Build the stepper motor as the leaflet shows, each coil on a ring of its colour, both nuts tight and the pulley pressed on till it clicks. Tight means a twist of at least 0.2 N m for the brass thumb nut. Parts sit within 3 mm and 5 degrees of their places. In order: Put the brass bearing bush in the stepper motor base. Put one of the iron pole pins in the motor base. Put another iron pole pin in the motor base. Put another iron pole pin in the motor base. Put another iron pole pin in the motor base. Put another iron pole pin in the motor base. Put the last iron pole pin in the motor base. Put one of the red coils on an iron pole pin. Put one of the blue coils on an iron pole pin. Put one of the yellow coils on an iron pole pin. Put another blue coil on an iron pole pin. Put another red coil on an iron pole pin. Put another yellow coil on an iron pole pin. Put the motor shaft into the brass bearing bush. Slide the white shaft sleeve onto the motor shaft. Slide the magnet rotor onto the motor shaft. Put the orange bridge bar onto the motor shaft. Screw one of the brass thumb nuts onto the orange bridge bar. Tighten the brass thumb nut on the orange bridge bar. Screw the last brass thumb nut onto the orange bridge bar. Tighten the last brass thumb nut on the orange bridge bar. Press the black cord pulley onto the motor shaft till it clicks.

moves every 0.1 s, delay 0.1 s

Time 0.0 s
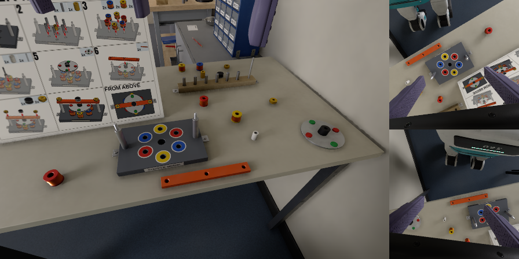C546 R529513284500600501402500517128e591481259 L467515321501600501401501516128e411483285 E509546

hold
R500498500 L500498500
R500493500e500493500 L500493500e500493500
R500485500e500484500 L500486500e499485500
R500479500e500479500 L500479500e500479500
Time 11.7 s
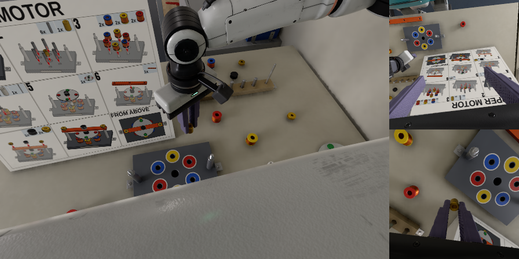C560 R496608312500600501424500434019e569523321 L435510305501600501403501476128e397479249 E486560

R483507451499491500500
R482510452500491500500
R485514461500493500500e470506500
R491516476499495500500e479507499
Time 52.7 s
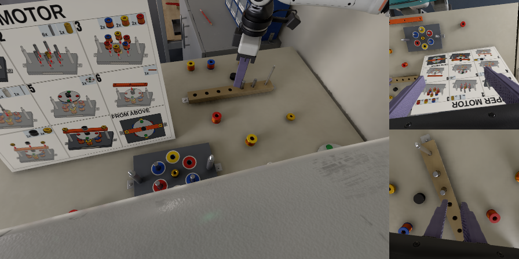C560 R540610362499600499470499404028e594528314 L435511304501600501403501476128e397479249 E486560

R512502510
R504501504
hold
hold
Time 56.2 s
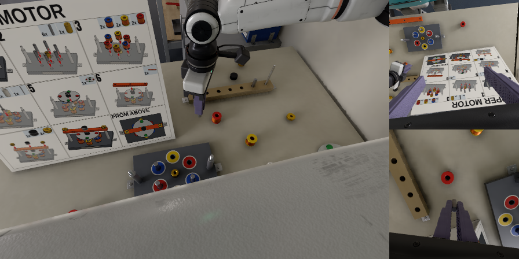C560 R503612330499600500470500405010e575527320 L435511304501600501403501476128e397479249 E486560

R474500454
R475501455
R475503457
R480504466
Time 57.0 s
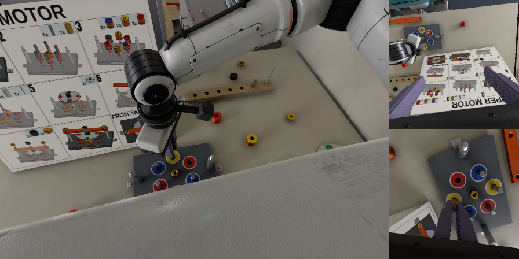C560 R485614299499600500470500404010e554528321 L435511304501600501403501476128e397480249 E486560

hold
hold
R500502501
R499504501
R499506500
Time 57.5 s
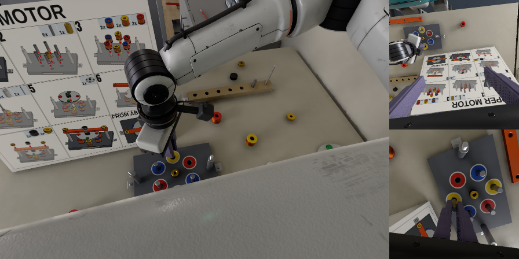C560 R485614299499600500470500404010e554528322 L435511304501600501403501476128e397480249 E486560

R500506501
R500505501
R500505500
R500506500
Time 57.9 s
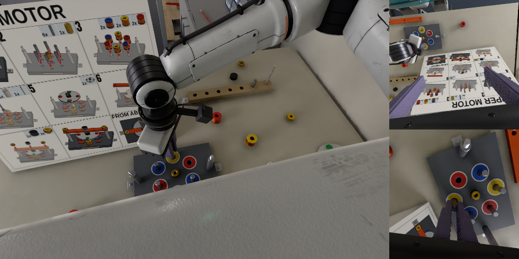C560 R485617299499600500470499404010e554529322 L435511304501600501403501476128e397480249 E486560

R499506500
R500505500
R500505501
R500505500e498499500
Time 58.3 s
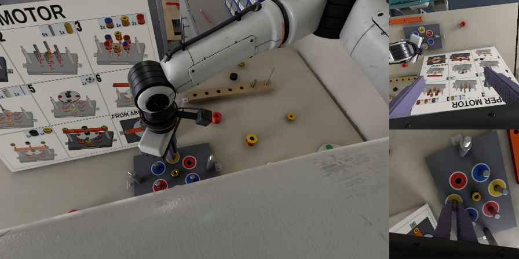C560 R485619299499600500470500404010e553531322 L435511304501600501403501476128e397480249 E486560

R500504500
R500505500
R500499500
hold
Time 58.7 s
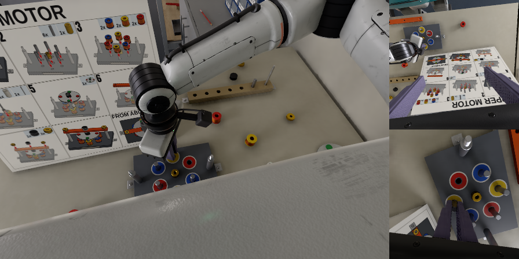C560 R485620300499600500470500404010e553530322 L435511304501600501403501476128e397480249 E486560

hold
hold
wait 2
R500499501
R500500501
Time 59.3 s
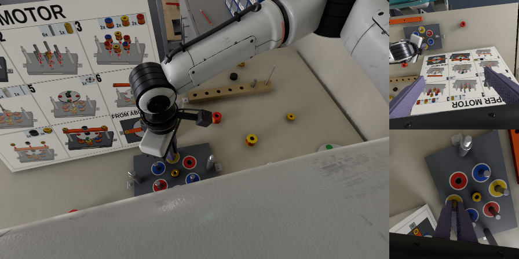C560 R485620299499600500470499404010e553530322 L435511304501600501403501476128e397479249 E486560

R500502500
R500503500
R500504500
hold
hold
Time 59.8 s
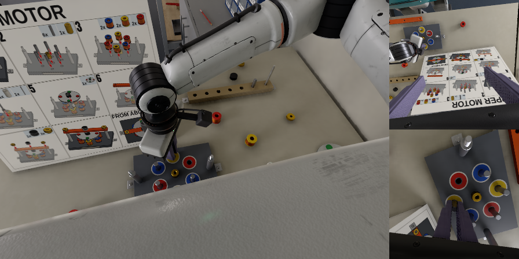C560 R485620300499600500470500404010e553531322 L435511304501600501403501476128e397479249 E486560

hold
R500503500
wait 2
R500503499
R499503500
hold
R499503501
R500503502
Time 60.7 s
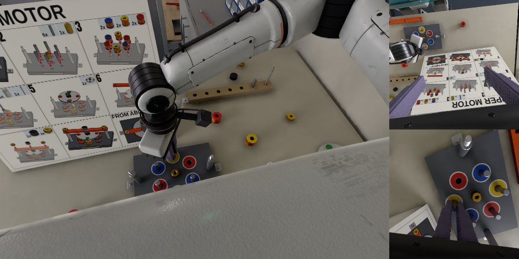C560 R485620300499600500470500404010e553531322 L435511304501600501403501476128e397480249 E486560

hold
R501503501
hold
R502503502
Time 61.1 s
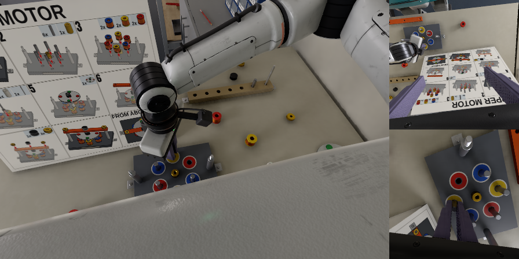C560 R485620300499600500470499404010e553531322 L435511304501600501403501476128e397480249 E486560

R502503501
R502503500
R502503499
hold
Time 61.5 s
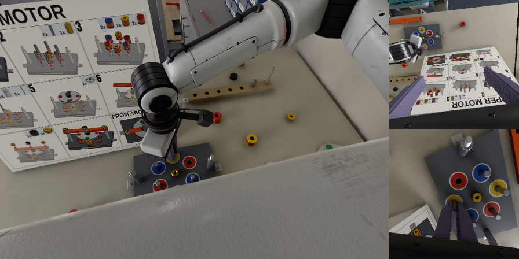C560 R485620300498600500470499404010e554531322 L435511304501600501403501476128e397480249 E486560

R501504498
hold
R500504498
R499503497
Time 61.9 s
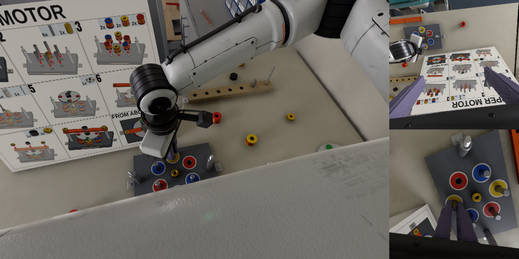C560 R485620299499600501470500404010e553531322 L435511304501600501403501476128e397480249 E486560

R499503498
R499503499
R498503499
R497503500
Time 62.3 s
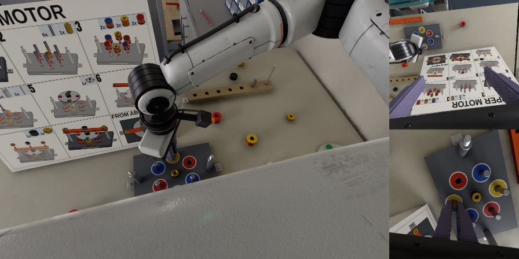C560 R485620299499600500470500404010e552531322 L435511304501600501403501476128e397480249 E486560

hold
R498503501
R497503502
R498503503
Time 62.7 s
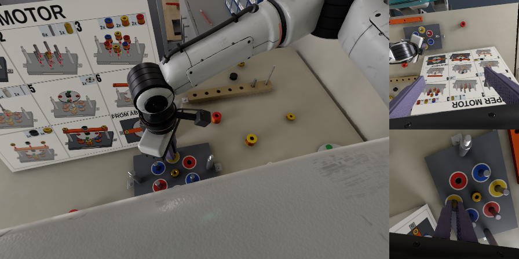C560 R484620299500600500470500404010e552531322 L435511304501600501403501476128e397480249 E486560

R498503504
R499503504
hold
R500503505
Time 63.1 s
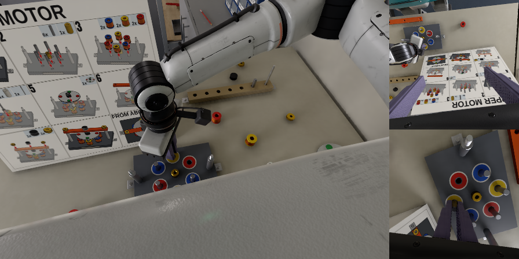C560 R485620300500600499471499404010e553531322 L435511304501600501403501476128e397480249 E486560

R501503505
R502503505
R502503504
R503503504
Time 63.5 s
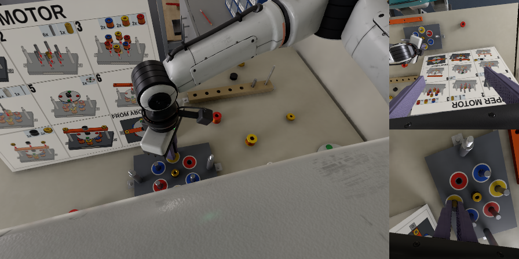C560 R485620300498600498471498404010e554531322 L435511304501600501403501476128e397480249 E486560

R504503503
hold
R505504502
R505504501
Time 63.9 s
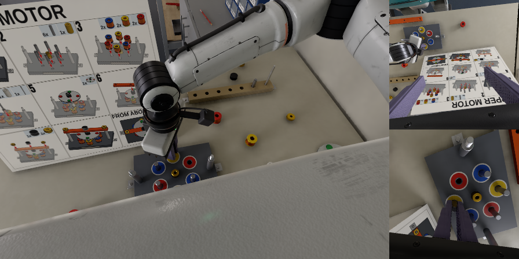C560 R485620300498600499471498404010e555531322 L435511304501600501403501476128e397480249 E486560

R505504500
R504504499
R504504498
hold
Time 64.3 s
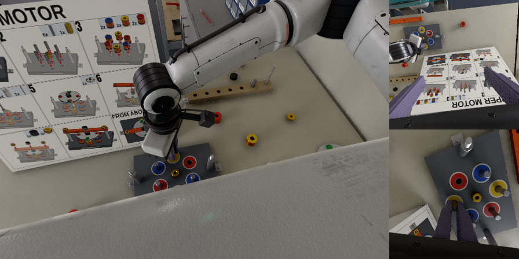C560 R485620299497600500470499404010e555531322 L435511304501600501403501476128e397480249 E486560

R503504497
R502504496
R501504496
R501504496
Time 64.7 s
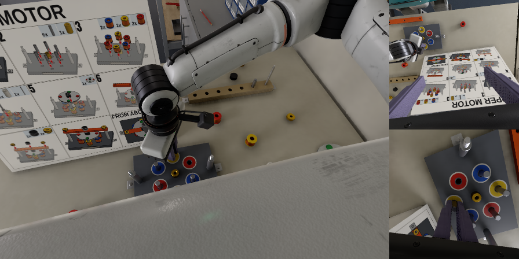C560 R485620299498600501470501405010e554531322 L435511304501600501403501476128e397479249 E486560

R500504495
R498504496
hold
R497504496
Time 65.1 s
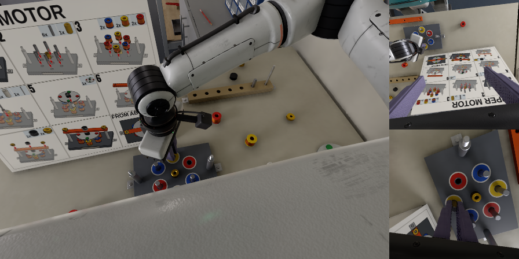C560 R485620299500600501470501405010e552531322 L435511304501600501403501476128e397480249 E486560

R496503497
R495503497
R495503498
R494503499
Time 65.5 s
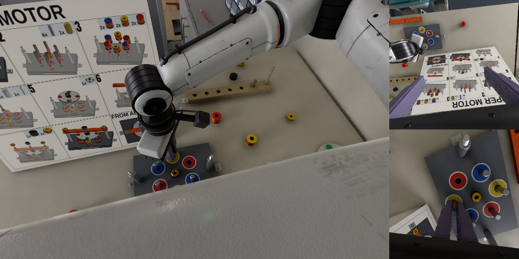C560 R484620299501600501470501405010e551531321 L435511304501600501403501476128e397480249 E486560

R494503500
R494503500
R495503501
R497502501
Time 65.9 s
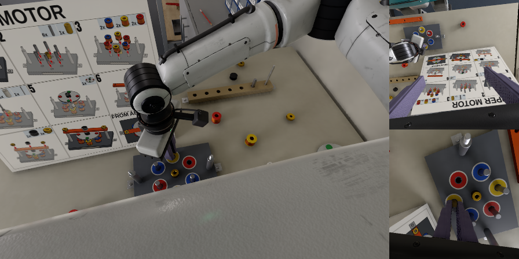C560 R484620300501600500470500405010e551531321 L435511304501600501403501476128e397480249 E486560

R498502501
R499503500
R500503500
R501503500
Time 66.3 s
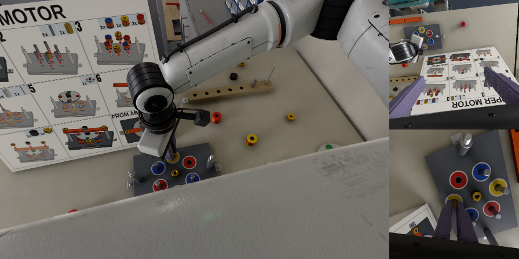C560 R484620300500600500470500404010e552531322 L435511304501600501403501476128e397480249 E486560

R500503501
hold
R501503502
hold
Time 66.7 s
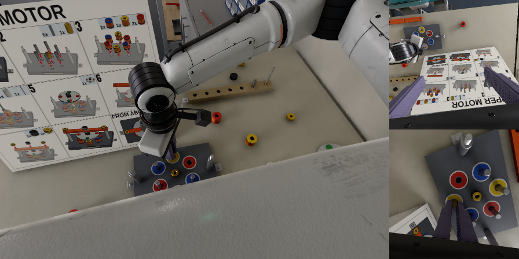C560 R484620300499600500470499404010e553531322 L435511304501600501403501476128e397480249 E486560

R502504503
R503504503
R504504503
R505503503
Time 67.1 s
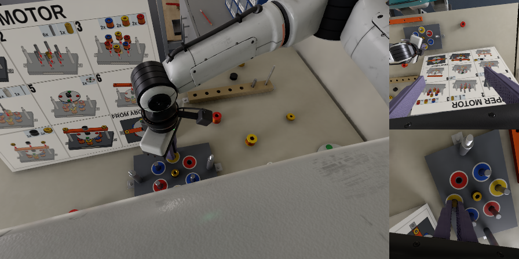C560 R484620300498600499471498404010e554532322 L435511304501600501403501476128e397480249 E486560

R506504503
R507504503
R508504503
R508504503
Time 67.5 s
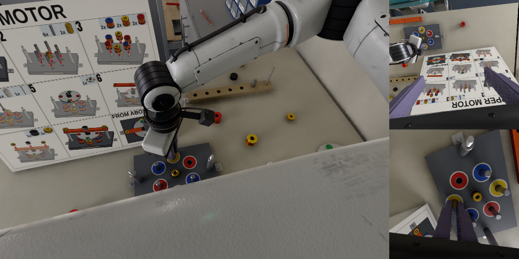C560 R485620300497600499471498404010e555532322 L435511304501600501403501476128e397480249 E486560

R508505502
hold
R506505501
R504505500
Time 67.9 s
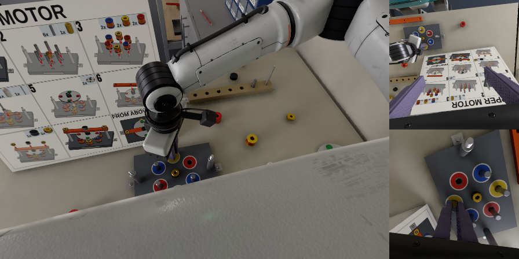C560 R485620300496600499471498404010e556532322 L435511304501600501403501476128e397480249 E486560

R503505500
R502505499
R501504499
R500504499
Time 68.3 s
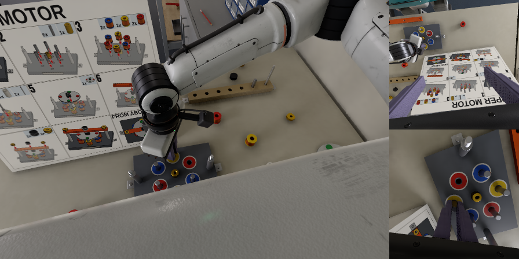C560 R485620299498600500470500404010e554531322 L435511304501600501403501476128e397480249 E486560

hold
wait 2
R501504498
R502503497
hold
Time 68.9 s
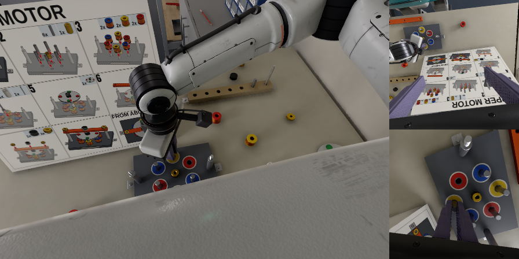C560 R485620299499600500470500404010e553531322 L435511304501600501403501476128e397480249 E486560

R501504496
R502504495
hold
R502504493
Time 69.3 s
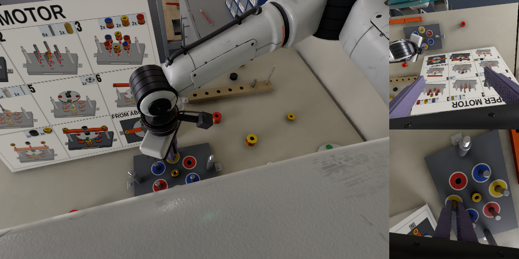C560 R485620299499600501470501405010e553531322 L435511304501600501403501476128e397479249 E486560

R502504492
R501504491
R501504490
hold
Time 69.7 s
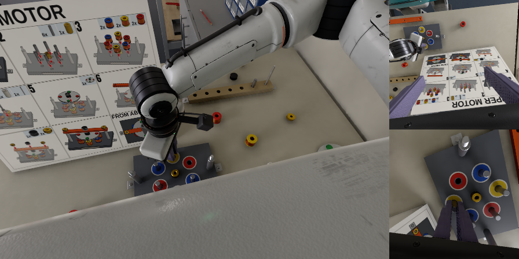C560 R485620299498600503470502405010e553531321 L435511304501600501403501476128e397479249 E486560

R501504491
R501504493
R501504494
R501504496
